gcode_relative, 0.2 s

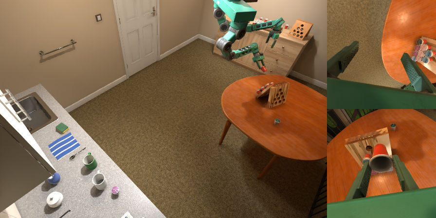R 374 -296 153, 22 -80 -55, -97 -26 0, 50. L 568 -8 255, 0 0 -100, 0 -100 0, 104. Base. Camera -885 -1790 1301, 9 67 -73, 99 -14 0

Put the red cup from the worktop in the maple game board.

T1 G91 G1 X10.2 Y-6.0 Z-8.8 A1.5 B0.3 C0.0 S48.0
